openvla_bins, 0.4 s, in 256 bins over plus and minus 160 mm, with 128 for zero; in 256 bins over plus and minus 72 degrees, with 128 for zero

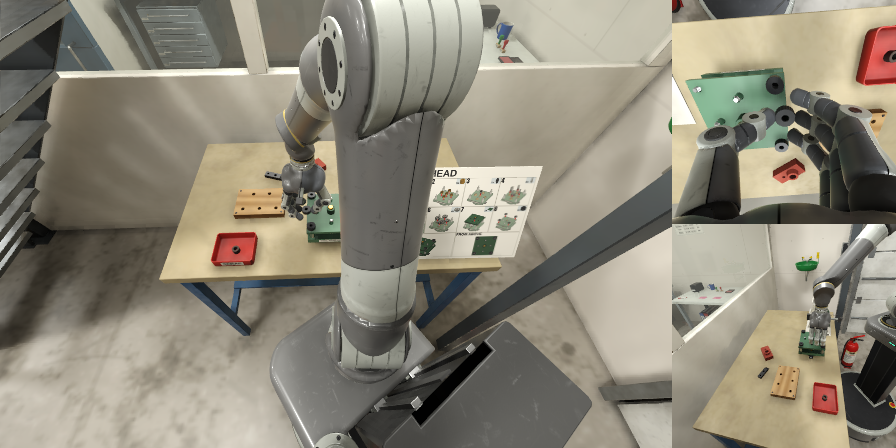R -87 -50 805, -3 57 82, -100 -8 2, 24, tips 0 -23 176, 30 16 177, 0 24 178, -30 16 177. Base. Head -36 55. Camera 795, 0 -57 -82

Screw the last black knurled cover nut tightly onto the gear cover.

180 134 119 128 97 85 15 128 128 128 128 128 128 128 128 128 128 128 128 128 128 128 128 128
